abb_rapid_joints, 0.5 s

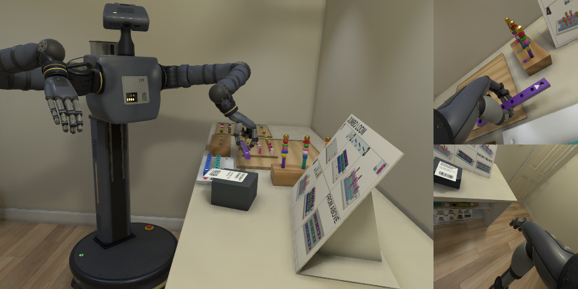R joints 67 97 -47 130 78 -77 46, 415 -400 207, 0 0 -100, 98 -18 0, 96, tips 15 -30 113, 21 123 113, 4 124 114, -13 124 110, -29 118 91. L joints 99 33 -107 103 61 -94 118, 572 181 85, 2 0 -100, -68 -73 -1, 16, tips 15 -30 125, 24 -61 125, 7 -61 125, -10 -41 64, -21 -40 57. Torso joints 605. Base. Camera 1311 -761 410, -66 70 -26, 72 69 4
T_ROB_R: MoveAbsJ [66.6,96.8,-47.5,129.6,78.2,-76.8,45.7], vmax, fine, tool0;
T_ROB_R: g_MoveTo 96.0;
T_ROB_R: Set_thumb [14.9,-29.9,112.7];
T_ROB_R: Set_index [21.3,122.9,113.3];
T_ROB_R: Set_middle [4.2,124.0,114.4];
T_ROB_R: Set_ring [-12.6,124.1,110.0];
T_ROB_R: Set_little [-28.9,118.4,91.1];
T_ROB_L: MoveAbsJ [99.2,33.1,-106.6,103.0,60.8,-93.7,118.4], vmax, fine, tool0;
T_ROB_L: g_MoveTo 15.7;
T_ROB_L: Set_thumb [15.4,-30.4,124.5];
T_ROB_L: Set_index [24.1,-60.8,125.4];
T_ROB_L: Set_middle [6.7,-61.5,125.0];
T_ROB_L: Set_ring [-10.2,-40.8,63.5];
T_ROB_L: Set_little [-21.1,-39.8,57.3];
Set_torso [605.2];
Set_base [0.0,0.0,0.0];

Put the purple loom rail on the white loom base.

T_ROB_R: MoveAbsJ [66.6,96.7,-47.4,129.6,78.2,-76.9,45.8], vmax, fine, tool0;
T_ROB_R: Set_thumb [14.8,-30.2,112.5];
T_ROB_R: Set_index [21.3,123.4,112.8];
T_ROB_R: Set_middle [4.3,123.5,114.2];
T_ROB_R: Set_ring [-12.5,123.9,110.5];
T_ROB_R: Set_little [-29.2,119.6,89.8];
T_ROB_L: MoveAbsJ [96.0,22.5,-105.5,100.9,60.5,-95.3,123.6], vmax, fine, tool0;
T_ROB_L: g_MoveTo 0.0;
T_ROB_L: Set_thumb [15.4,-34.3,124.3];
T_ROB_L: Set_index [23.8,-58.5,125.4];
T_ROB_L: Set_middle [5.9,-60.1,125.0];
T_ROB_L: Set_ring [-10.2,-41.8,59.8];
T_ROB_L: Set_little [-21.5,-39.8,54.5];
